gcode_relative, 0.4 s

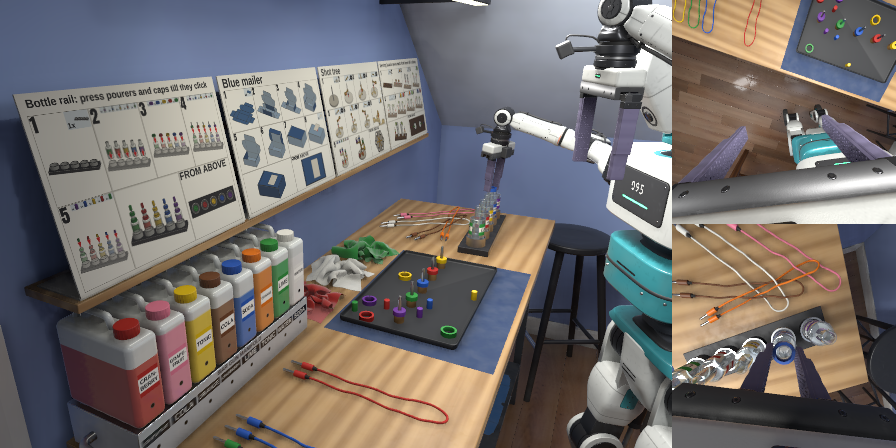R 252 -724 1041, 5 -7 -100, -78 -62 0, 36. L 331 172 1338, 0 0 -100, 0 -100 0, 128. Base. Camera 782 1085 1548, 2 -94 -34, -100 -2 0

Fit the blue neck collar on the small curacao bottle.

T1 G91 G1 X-0.1 Y-1.0 Z-15.3 A0.0 B0.0 C0.0 S26.7
